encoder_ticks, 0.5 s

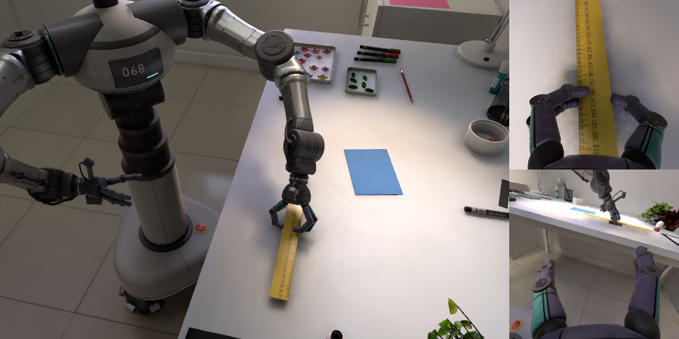R joints 96 41 7 124 -89 73 44, 255 -107 26, 53 84 -7, 82 -50 28, 83, tips 0 -50 96, 8 49 97, -8 49 97. L joints 86 25 66 53 130 28 -139, 524 115 11, 48 -48 -73, -79 -60 -13, 24, tips 0 21 84, 8 -10 83, -8 -19 85. Torso joints 214. Camera 884 -207 664, -59 39 -71, 55 84 0
3140,2512,2129,3464,1033,2880,2552,83,0,-50,96,8,49,97,-8,49,97,3022,2338,2799,2656,3527,2371,465,24,0,21,84,8,-10,83,-8,-19,85,214

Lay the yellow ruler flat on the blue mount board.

3140,2512,2130,3464,1033,2880,2552,83,0,-50,96,8,49,97,-8,49,97,3055,2374,2788,2701,3518,2376,488,9,0,16,82,8,-8,83,-8,-10,83,214
